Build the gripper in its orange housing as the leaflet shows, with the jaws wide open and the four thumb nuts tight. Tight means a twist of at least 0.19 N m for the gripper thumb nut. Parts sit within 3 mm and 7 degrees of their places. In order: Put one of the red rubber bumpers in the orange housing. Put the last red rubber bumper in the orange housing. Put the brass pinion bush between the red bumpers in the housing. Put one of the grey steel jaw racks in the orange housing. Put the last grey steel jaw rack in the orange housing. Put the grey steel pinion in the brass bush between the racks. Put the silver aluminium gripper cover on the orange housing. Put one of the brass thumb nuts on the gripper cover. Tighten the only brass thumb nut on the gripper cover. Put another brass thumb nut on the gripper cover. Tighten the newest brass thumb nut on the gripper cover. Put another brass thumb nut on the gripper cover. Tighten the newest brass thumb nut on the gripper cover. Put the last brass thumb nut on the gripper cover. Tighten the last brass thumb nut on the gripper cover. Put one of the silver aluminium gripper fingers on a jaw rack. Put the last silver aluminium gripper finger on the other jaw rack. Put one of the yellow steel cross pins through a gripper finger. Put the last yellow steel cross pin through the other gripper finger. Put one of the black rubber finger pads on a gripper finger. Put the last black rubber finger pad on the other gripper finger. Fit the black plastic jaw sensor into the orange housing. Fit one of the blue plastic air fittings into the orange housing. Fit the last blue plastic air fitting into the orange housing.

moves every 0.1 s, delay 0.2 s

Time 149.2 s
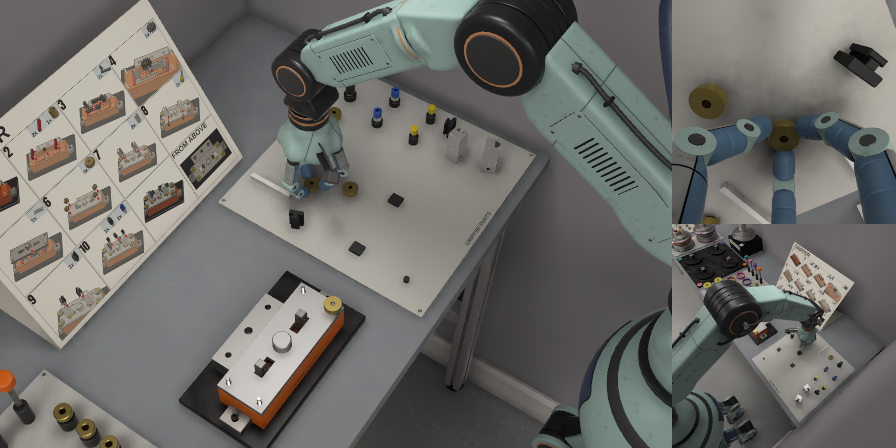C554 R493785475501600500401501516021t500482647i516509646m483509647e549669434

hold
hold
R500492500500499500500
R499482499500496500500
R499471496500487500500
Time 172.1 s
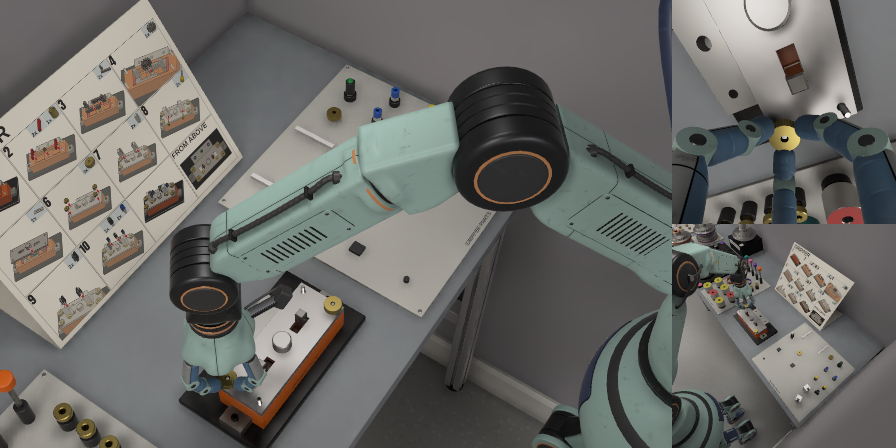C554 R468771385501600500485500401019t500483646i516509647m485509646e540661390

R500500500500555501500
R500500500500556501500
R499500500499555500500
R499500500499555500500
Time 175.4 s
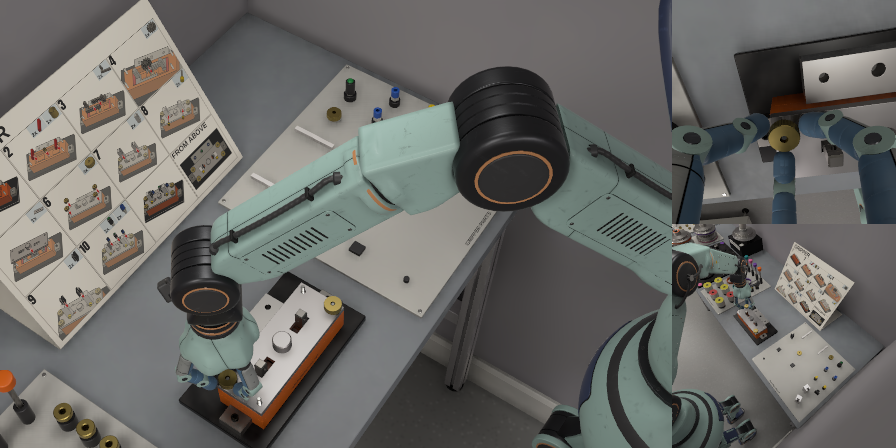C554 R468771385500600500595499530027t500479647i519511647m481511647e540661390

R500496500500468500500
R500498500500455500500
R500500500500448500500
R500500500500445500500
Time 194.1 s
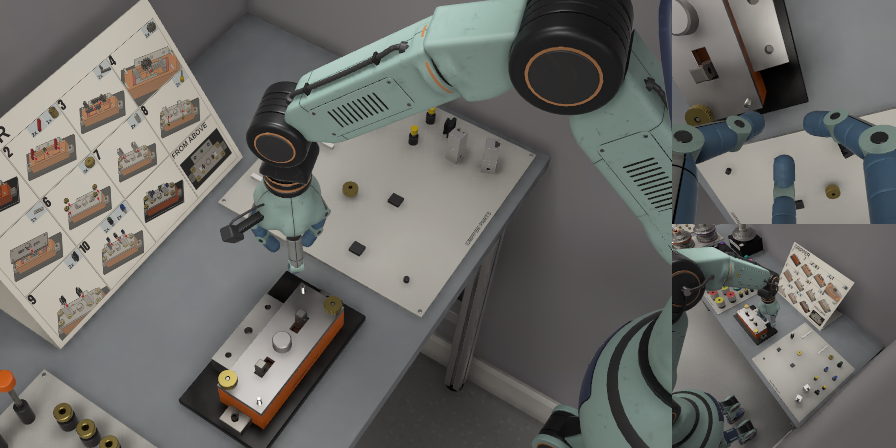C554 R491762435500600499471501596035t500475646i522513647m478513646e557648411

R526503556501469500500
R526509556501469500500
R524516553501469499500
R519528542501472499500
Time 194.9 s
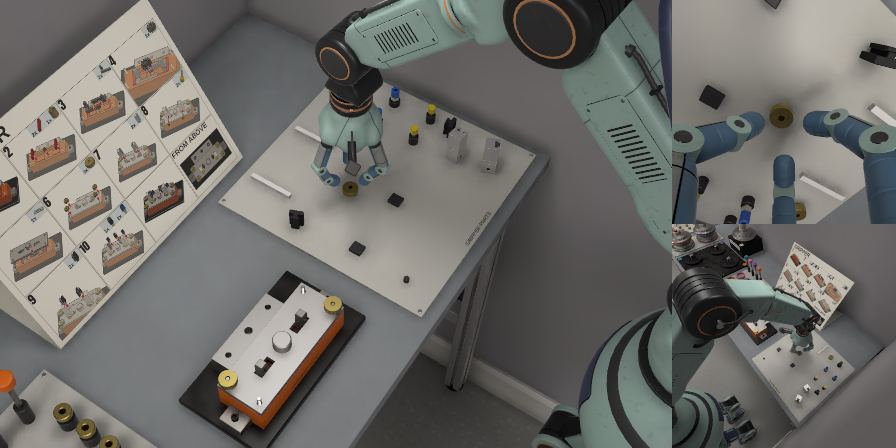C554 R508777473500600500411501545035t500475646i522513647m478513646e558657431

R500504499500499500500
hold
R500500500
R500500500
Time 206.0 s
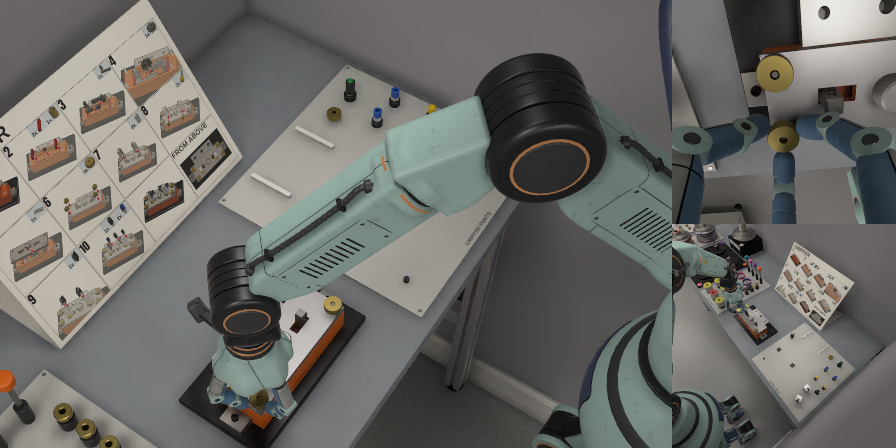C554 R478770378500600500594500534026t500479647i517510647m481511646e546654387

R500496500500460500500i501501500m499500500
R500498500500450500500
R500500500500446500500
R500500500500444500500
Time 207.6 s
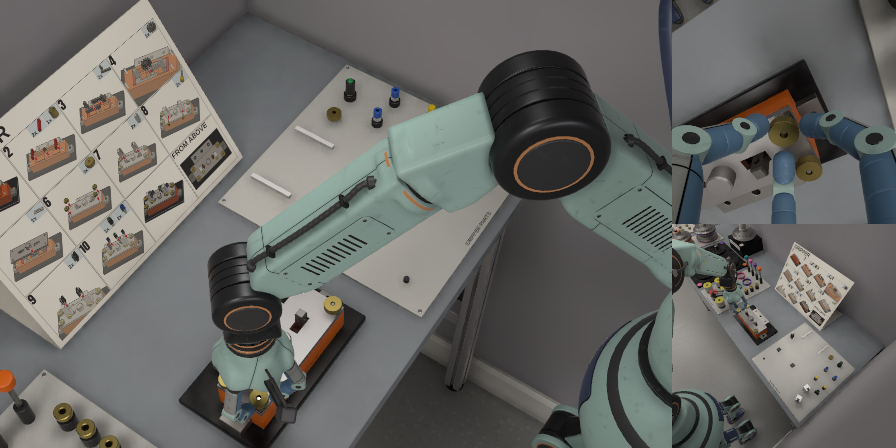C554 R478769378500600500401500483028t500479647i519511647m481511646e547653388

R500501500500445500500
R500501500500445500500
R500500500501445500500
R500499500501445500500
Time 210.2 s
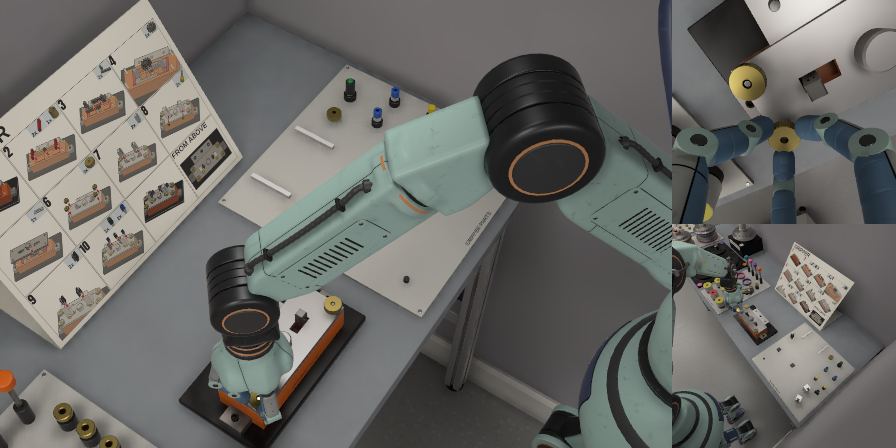C554 R478770378501600500599499487020t500483647i516509647m484510646e546654388

R500500500500550500500
R500500500500554500500t500507497i491496495m507494496
R500500500500555500500t500508497i489496495m508493496
R500500500500556500500t500509496i488495494m509492495
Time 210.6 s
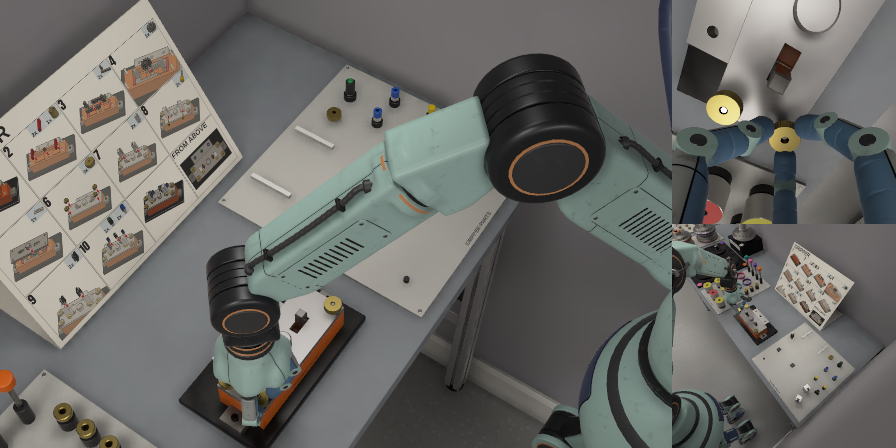C554 R478770378500600500568500427020t500483647i516509646m485510646e546654388

R500499500500556500500
R500499500500556500500
R500500500499556500500
R500500500499555500500
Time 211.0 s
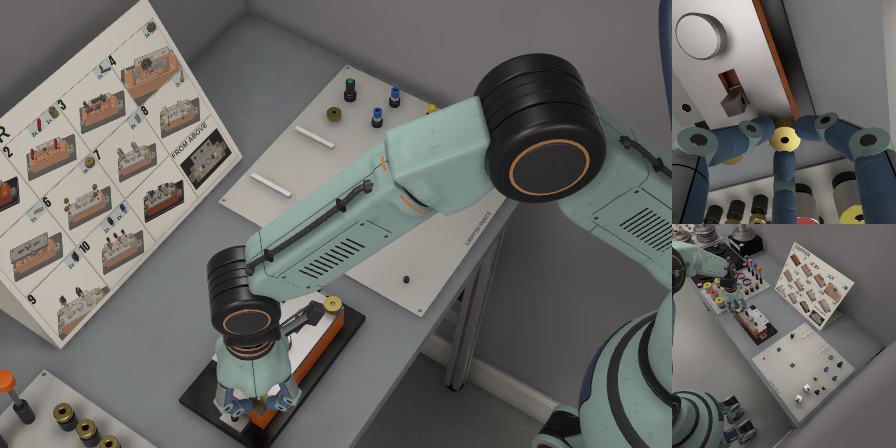C554 R478770378500600500491500400019t500483647i516509646m484509646e546654387

R500499500500555500500
R499499500500556500500
R499500500500556500500
R499499500500555500500
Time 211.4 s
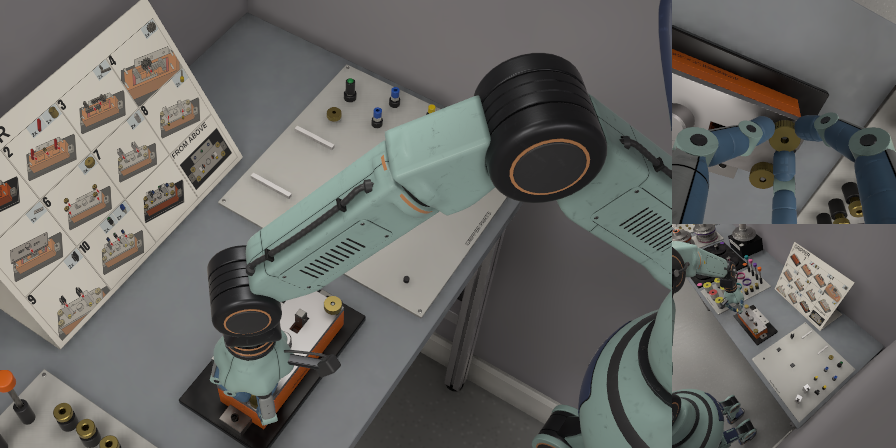C554 R478770378500600500420500439019t500483647i516509646m484509646e546654387

R499499500500555500500
R500500500500556500500
R500499501500556501500
R500499501500556501500
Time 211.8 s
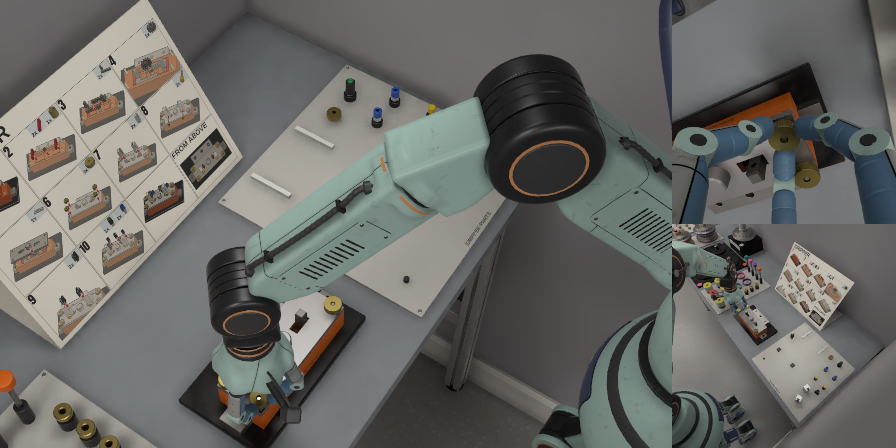C554 R478771378501600500400501508019t500483647i516509646m484509646e546654387

R500499501499555500500
R499499501499555500500
R500499501500556500500
R500499500500555500500
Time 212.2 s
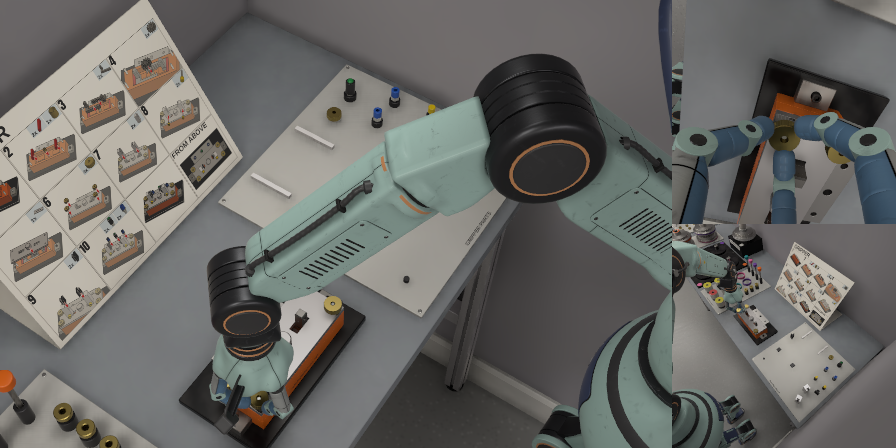C554 R478771378501600500448500585019t500482647i516508646m484509646e546654388

R500499500500555500500
R500499501500555500500
R500499501500555500500
R500499501500556500500i489496495
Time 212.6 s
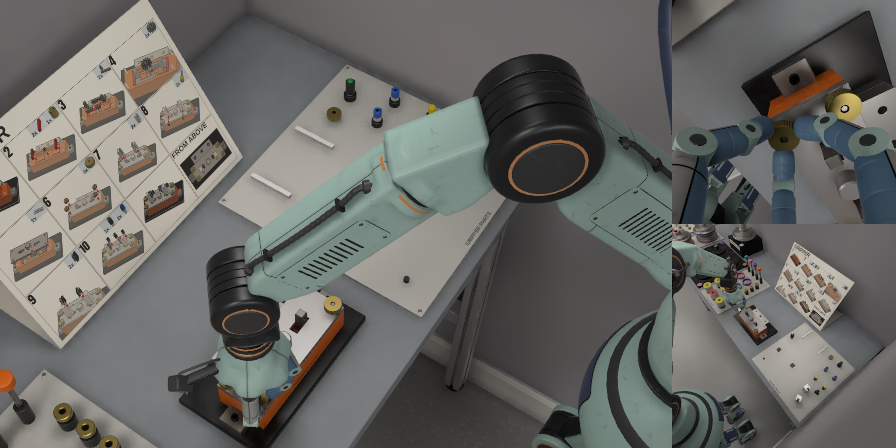C554 R478771378501600500527500596019t500483647i515509646m484509646e546654387

R500499500500553500500
R500499500500545500500
R500499500500533500500
R500499500500519500500
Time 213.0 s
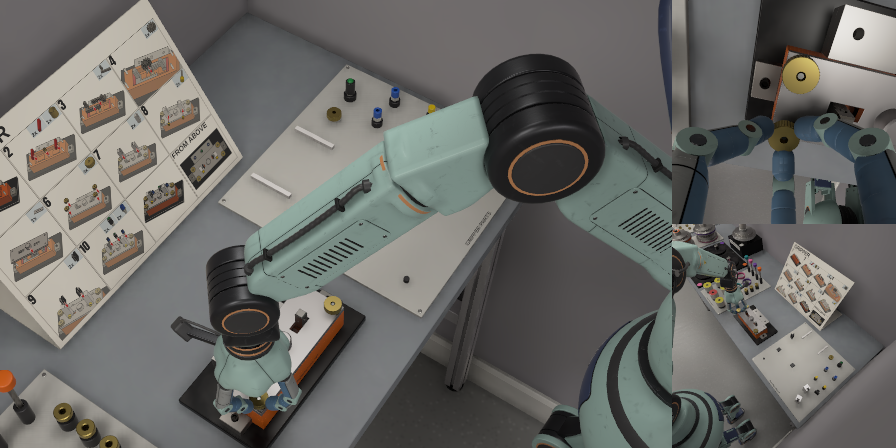C554 R478771378501600500586500551019t500483647i515509646m484509646e546654388

hold
hold
hold
hold
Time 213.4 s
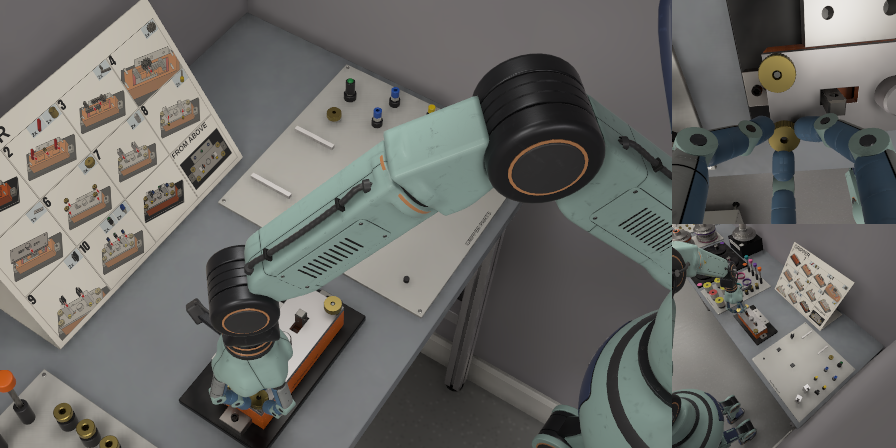C554 R478771378500600500593500536019t500483647i515509646m484509646e546654388

hold
R501498500
hold
hold
Rt500507497i492496496m507495496
Rt500502499i497499499m503498499
Rt500499500i501501500m499501500
Rt500497500i503502500m497502500
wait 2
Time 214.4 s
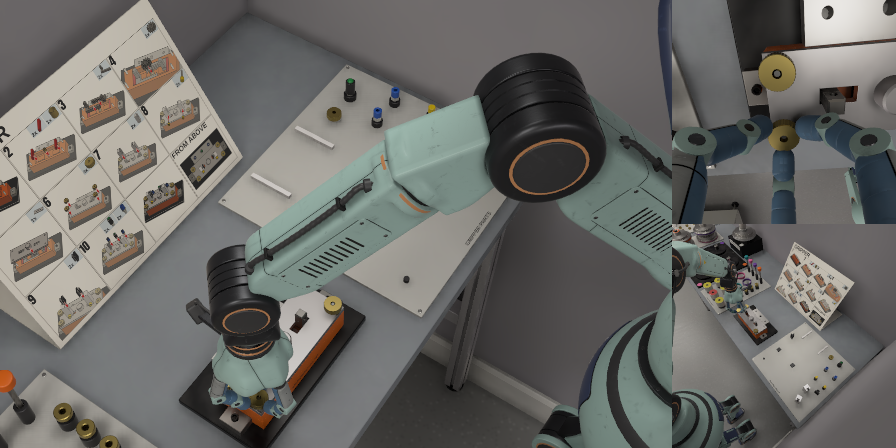C554 R478770378500600500593500536023t500480647i517510646m482510646e546654388

R500500500500499500500t500499500
R500498500500488500500t500499500
R500496500500474500500
R500497500501460500500
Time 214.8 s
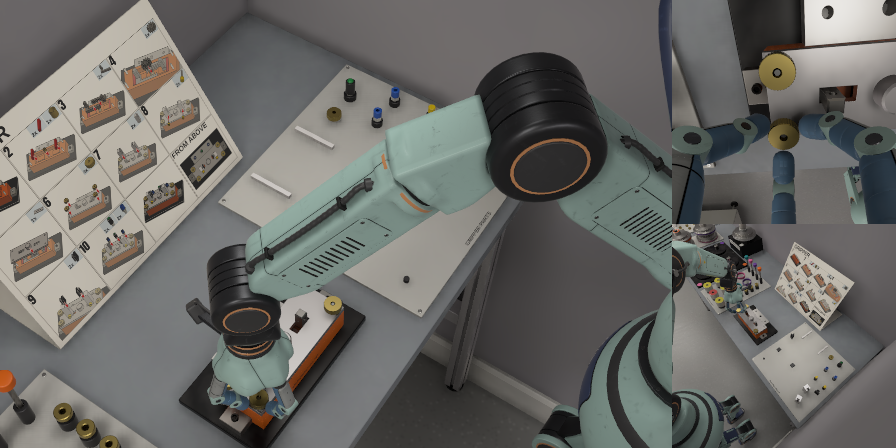C554 R478770378500600500591500542027t500479647i518511646m481511646e546654388

R500499500501451500500
R500500500500446500500
R500500500500445500500
R500500501500445500500
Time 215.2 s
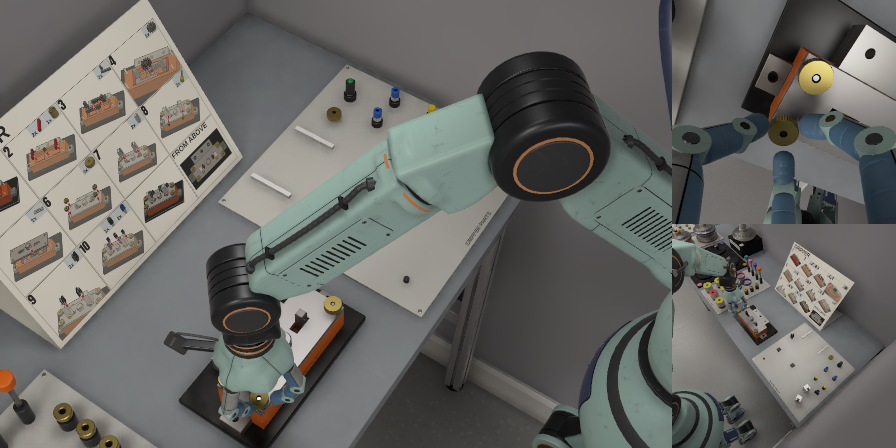C554 R478769378500600501552499585027t500478647i518511646m481511646e546653387

R500500500500445500500
R500500500500445500500
R500500500500445500500
R500500500500446500500
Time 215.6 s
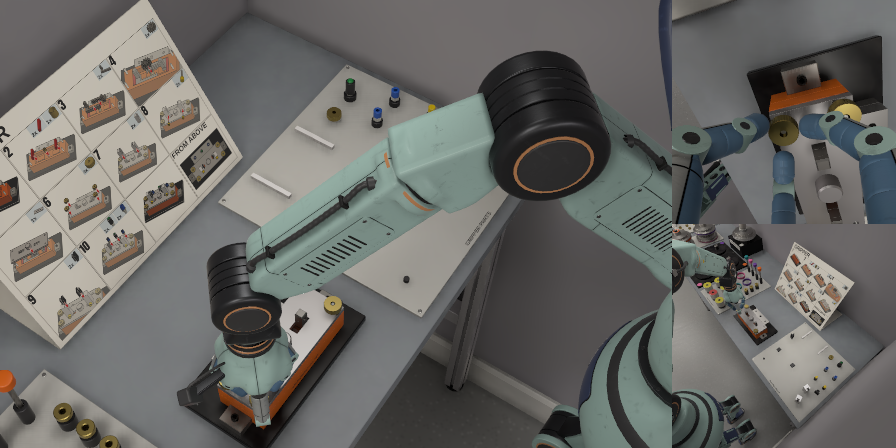C554 R478769378500600500461500592027t500478647i518511646m481511646e547653387

R500500500500445500500
R500500500500445500500
R500500500500446500500
R500500500501445500500
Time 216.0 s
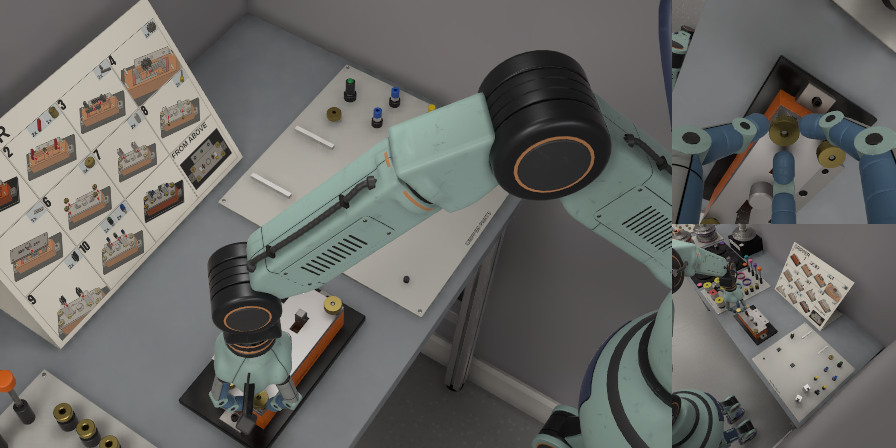C554 R478769378500600500406500534027t500478647i518511646m481511646e547653388

R500500500501445500500
R500500500500444500500
R500500500500446500500
R500500500500445500500
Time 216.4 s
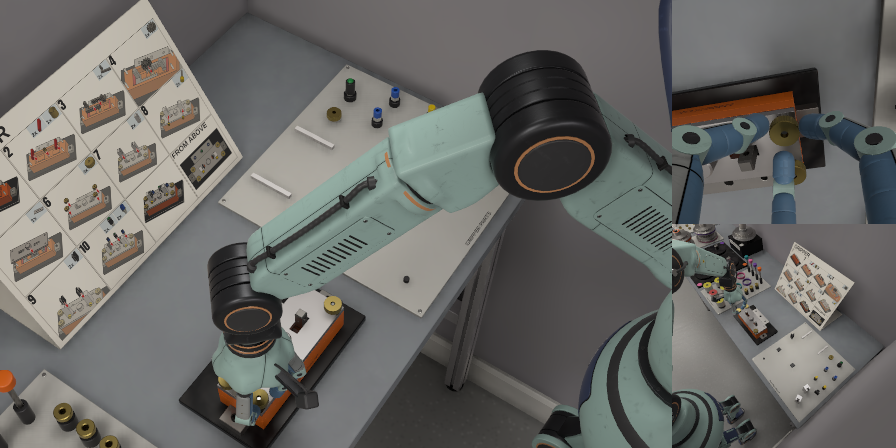C554 R478769378500600500411500454027t500478647i518511646m481511646e547653388

R500500500501444500500
R500500500501445500500
R500500500500445500500
R500500500500445500500
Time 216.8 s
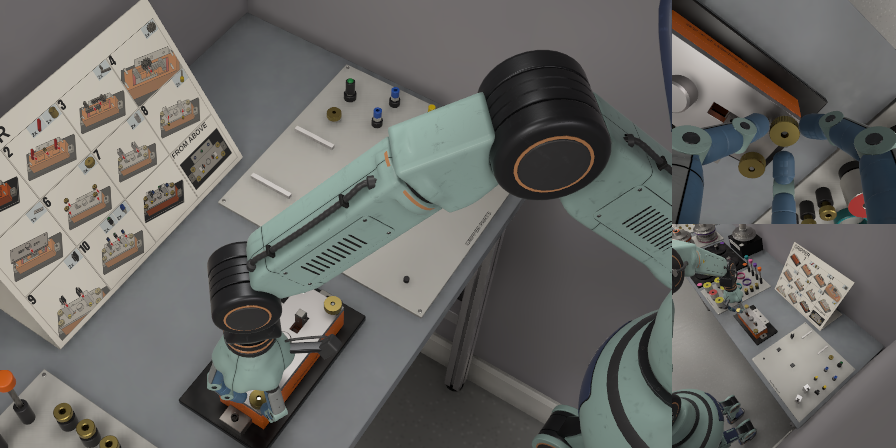C554 R478769378500600500475500403027t500478647i518511646m481511646e547653388

R500500500500444500500
R500500500501445500500
R500500500501445500500
R500500500500444500500
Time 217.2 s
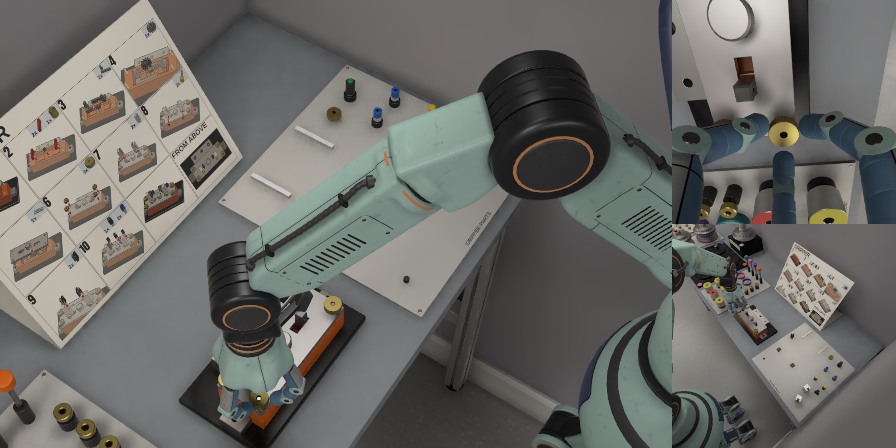C554 R478769378500600500554500416027t500478647i518511646m481511646e547653388

R500500500500447500500
R499502500500455500500
R500504500500466500500
R500503500500481500500
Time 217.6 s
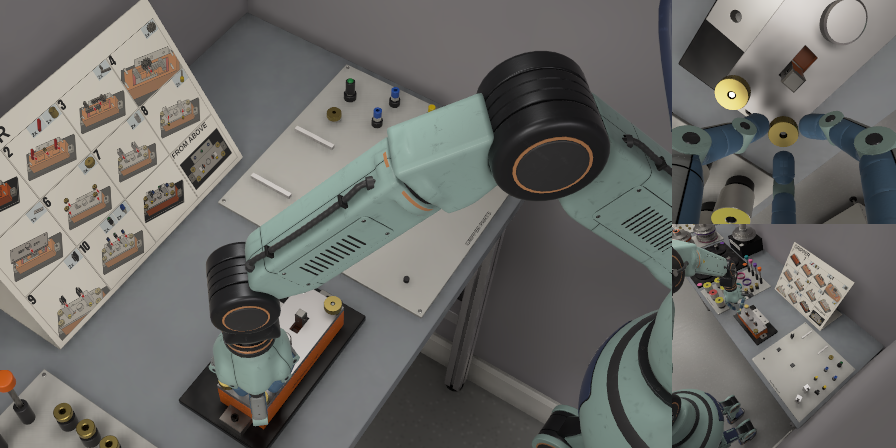C554 R478769378501600500595499470027t500478647i518511646m481511646e546653388

hold
hold
hold
hold
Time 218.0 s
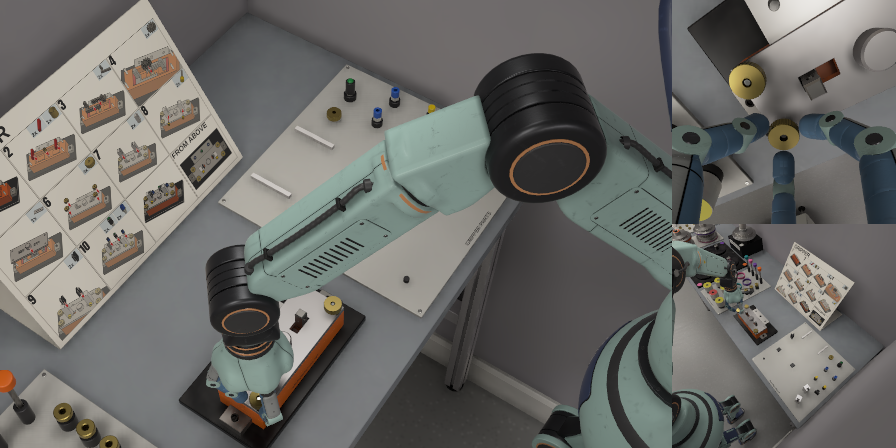C554 R478770378501600500600499493027t500478647i518511646m481511646e546654387

R500501500
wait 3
Rt500506500i496497500m504498500
hold
Rt500506500m504498500
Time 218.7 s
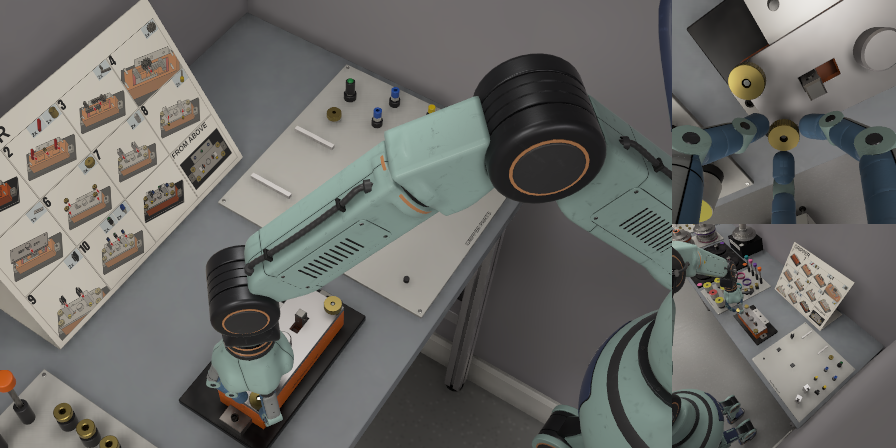C554 R478770378501600500600499493026t500480647i518511646m481511646e546654387

Rt500503499i499499500m501499500
Rt500506497i495497497m505497497
Rt500509496i490494495m510495495
Rt500510495i489493494m511494494
hold
R500500500500506500500
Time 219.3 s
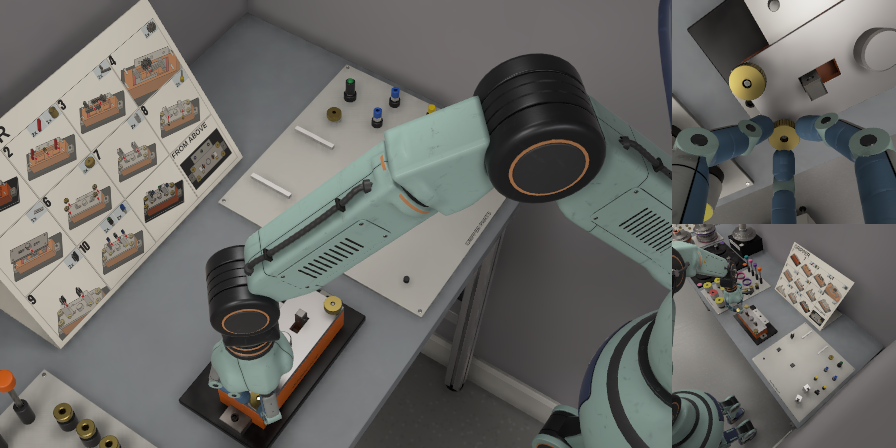C554 R478770378501600500600499493020t500483647i515509646m484509646e546654387

R500500500500518500500
R500500500500533500500t500507497i493496497m506496497
R500500500500546500500
R500500500500553500500i492496496m506494497
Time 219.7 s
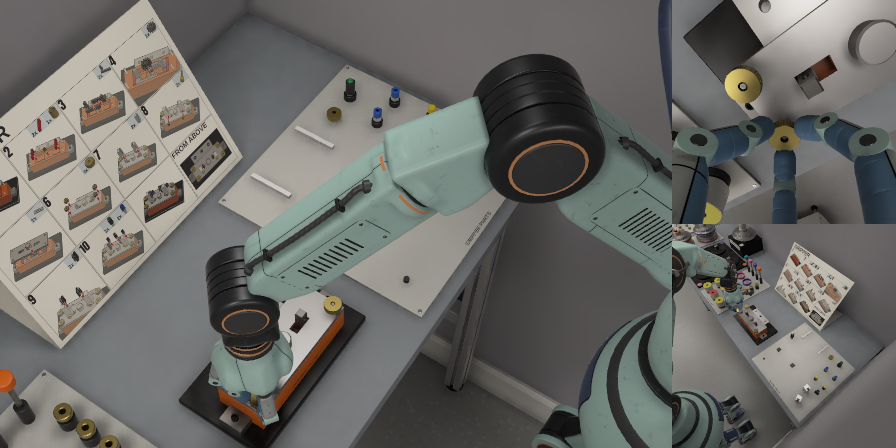C554 R478770378501600500597499475019t500483647i516509646m485510646e546654387

R500500500500555500500t500508496i490496495m507493496
R500500500500555500500t500509496i489495495m508493496
R500500500500555500500m509493495
R500500500500556500500
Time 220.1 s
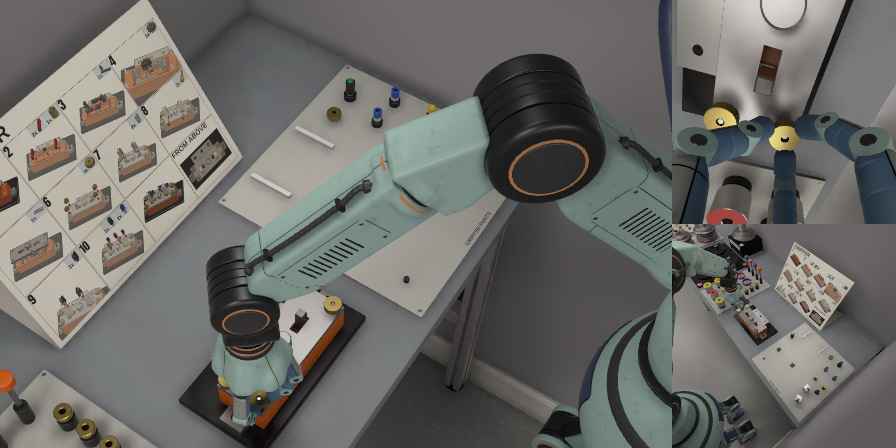C554 R478770378501600500551500414020t500483647i516509646m484510646e546654387

R500500500500555500500
R500500500500555500500i489495494
R500500500499555500500
R500500500499555500500
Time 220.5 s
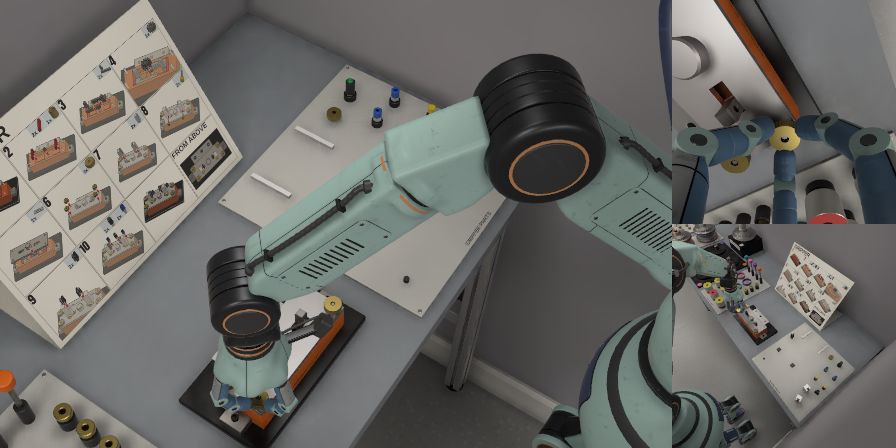C554 R478770378501600500470501405019t500483647i516509646m485510646e546654387

R500500500500555500500
R499500500500555500500
R499500500500554500500
R499500500500555500500
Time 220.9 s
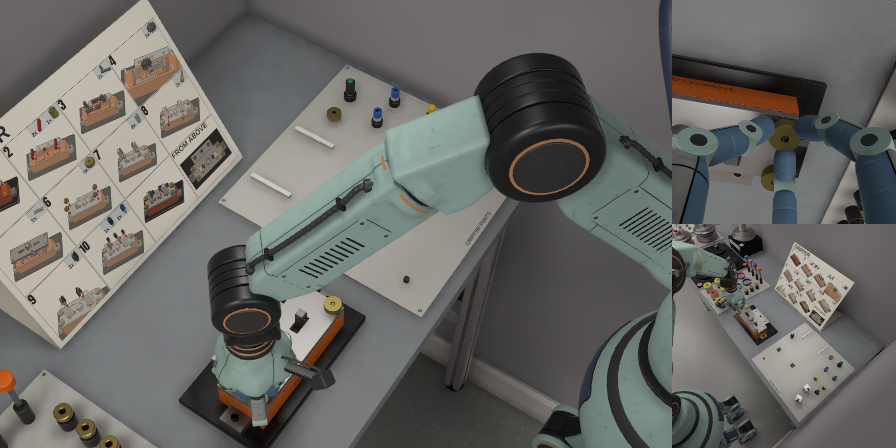C554 R478771378500600500409500458019t500483647i516509646m485510646e546654387

R499500500500555500500
R500500501500555500500i489495495m508492496
R500500501500555501500
R500500501500555501500
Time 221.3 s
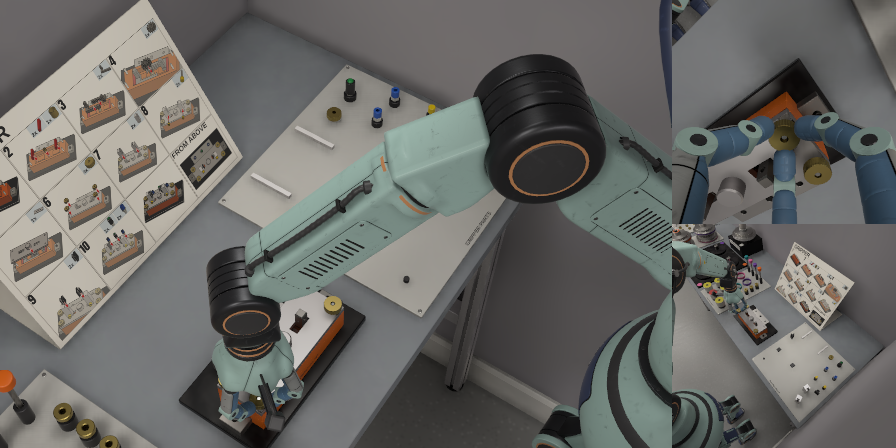C554 R478771378501600500408501538019t500483647i516509646m485509646e546654387

R500500501500554500500
R499500501500556500500
R500500501500556500500
R500500501500556500500
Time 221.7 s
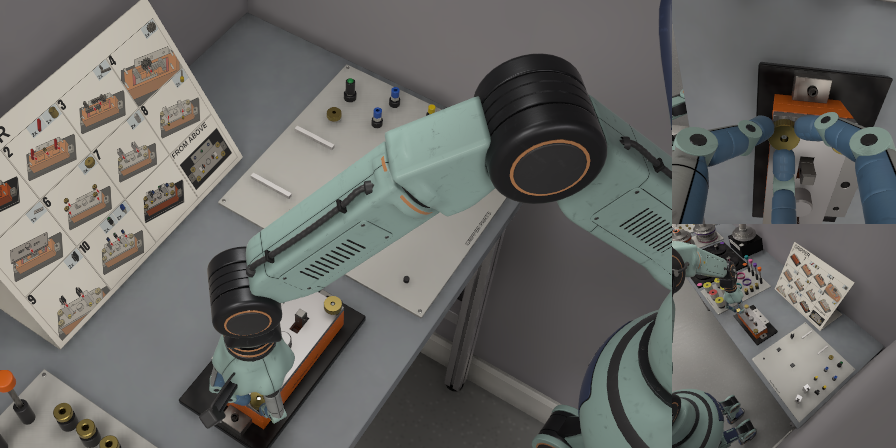C554 R478771378500600500465500594019t500482647i516509646m484509646e546654387

R500500501500555500500
R500500500500555500500
R500500500500555500500
R500500501500549500500
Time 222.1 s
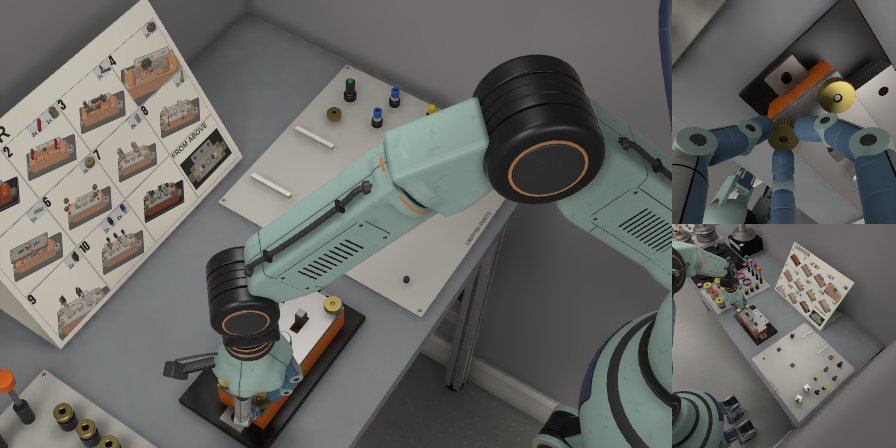C554 R478771378501600500537499593019t500482647i515509646m484508646e546654387

R500500501500540500500
R500500500500526500500
R500500500500511500500
Rt500507497i494497498m506496497
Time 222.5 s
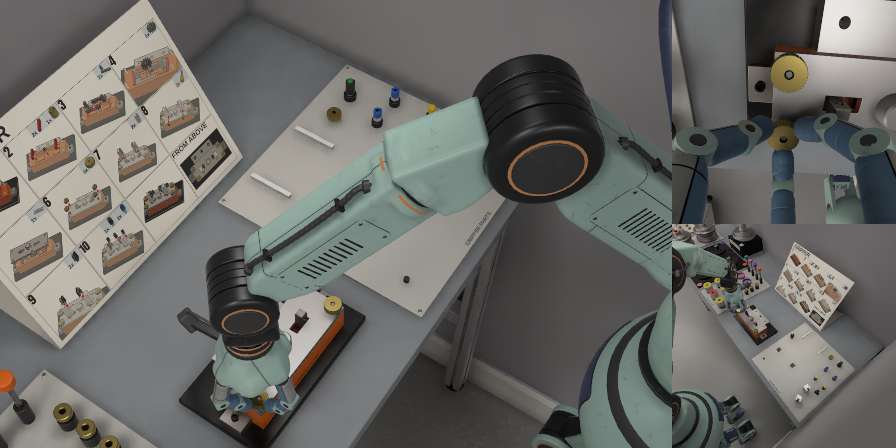C554 R478771378501600500591499541019t500482647i515509646m484508646e546654388

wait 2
Rt500504498i496498498m503497498
Rt500499500i500500499m500499500
Rt500498500i502501500m498501500
Rt500497500i503501500m497501500
Ri502501500m498501500
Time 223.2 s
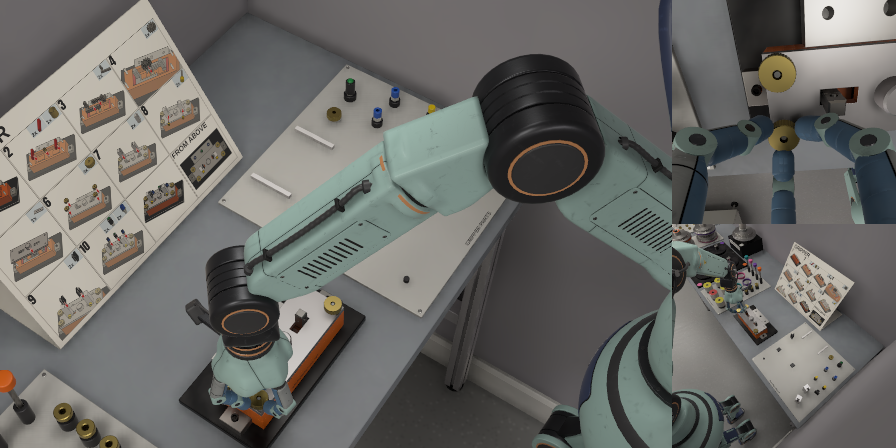C554 R478771378501600500593499536024t500480647i517510646m482510647e546654388

Rt500498500i500501500
R500499500500493500500i500501500
R500497500500481500500
R500496500500467500500i501500500m500501500
R500498500500455500500
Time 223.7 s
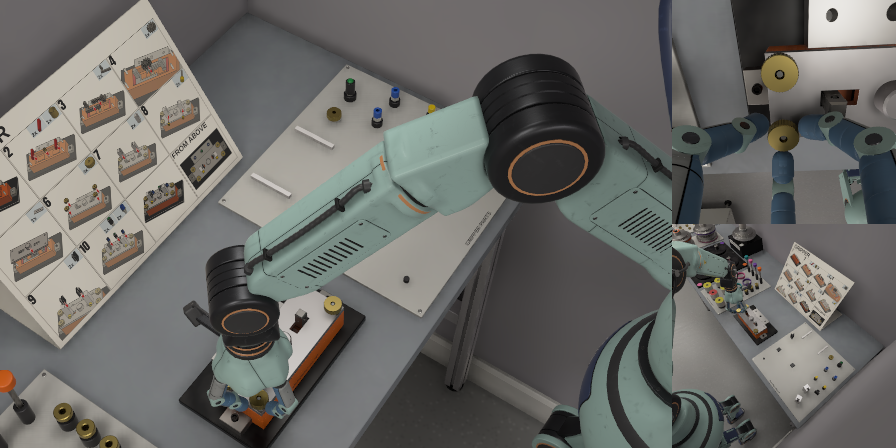C554 R478770378501600500588499548027t500478647i518511646m481510647e546654388

R500499500500448501500
R500500500500445501500
R500500500500445500500
R500500500500444500500
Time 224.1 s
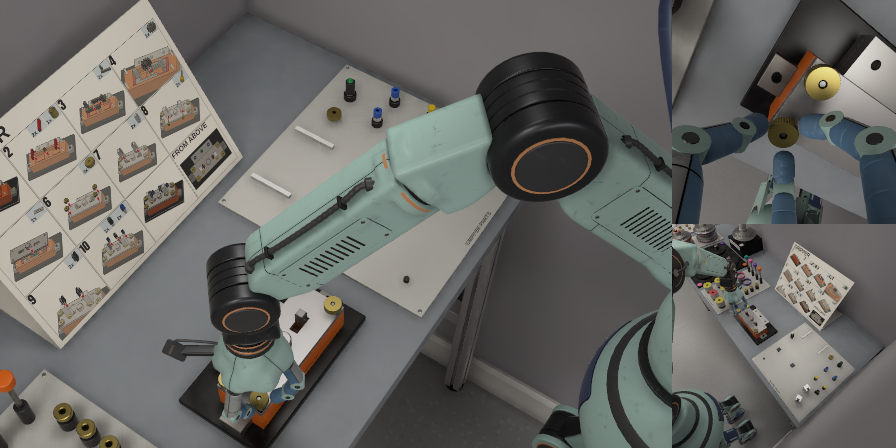C554 R478769378500600500543500591028t500478647i519511646m481511647e546654388

R500500500500444500500
R500500500501445500500
R500500500501444500500
R500500500500445500500
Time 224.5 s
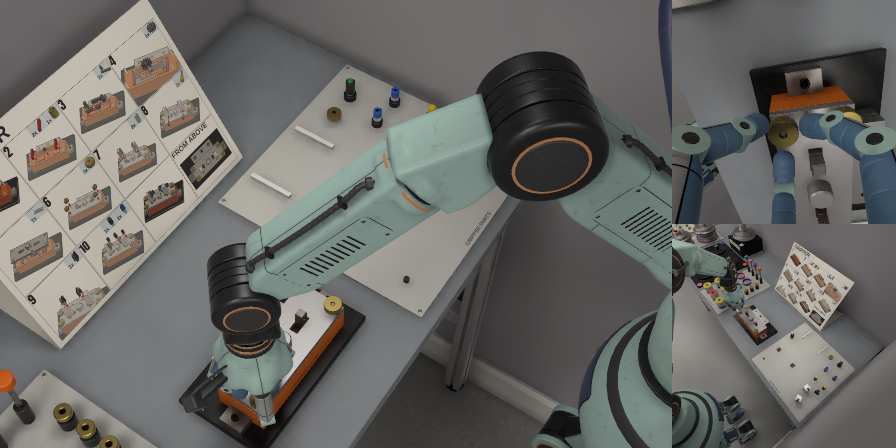C554 R478769378500600500452500588028t500478647i519511646m481511647e546654387

R500500500500446500500
R500501500500445500500
R500501500500444500500
R500500500500446500500
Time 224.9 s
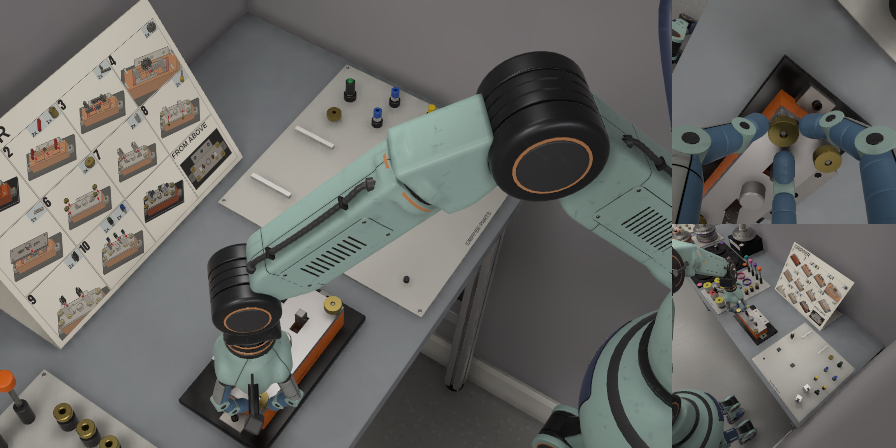C554 R478770378500600500403500523028t500478647i519511646m481511647e546654388

R500500500501445500500
R500500500501445500500
R500500500500444500500
R500500500500445500500
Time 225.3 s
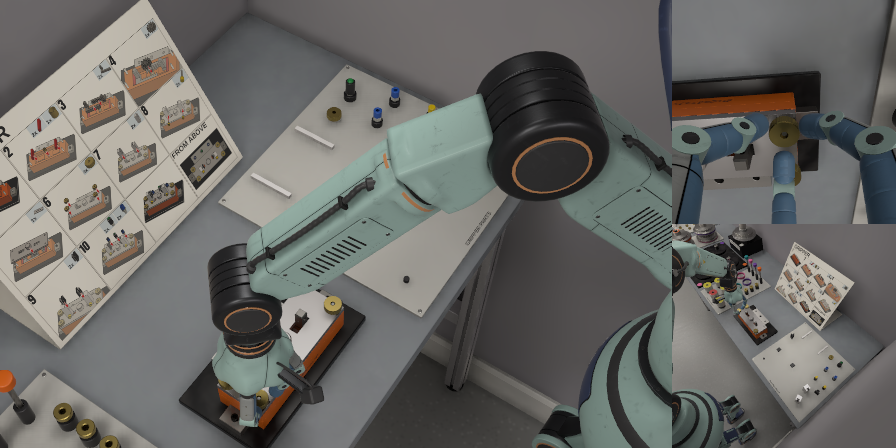C554 R478770378500600500417500444028t500478647i519511646m481511647e546654387

R500500500501445500500
R500500500501445500500
R500500500500445500500
R500500500500445500500
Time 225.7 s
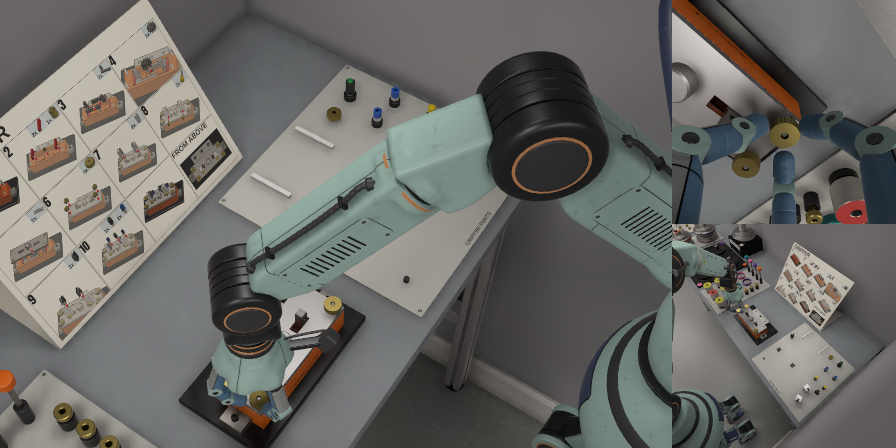C554 R478770378500600500486500401028t500478647i519511646m481511647e546654388

R500500500500446500500
R500500500501445500500
R500500500501445500500
R500500500500445500500
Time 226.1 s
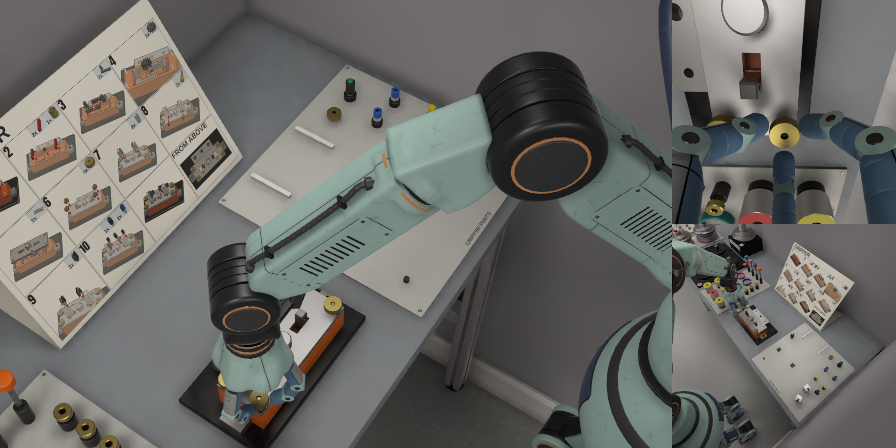C554 R478770378500600500564500423028t500478647i519511646m481511647e546654388

R500502500500451500500
R500504500500461500500
R500504500500474500500
R500502500500488500500
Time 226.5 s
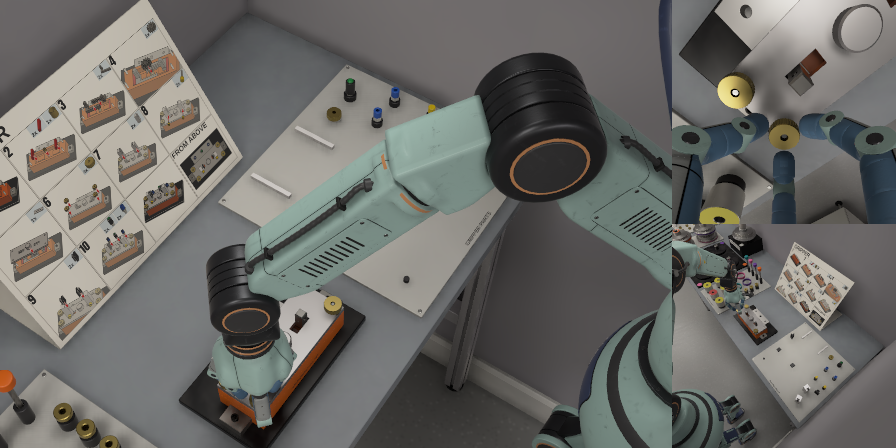C554 R478771378501600500599499484028t500478647i519511646m481511647e546654387

hold
hold
Rt500506500i497498501m504498500
hold
Rt500506500i496498500m504497500
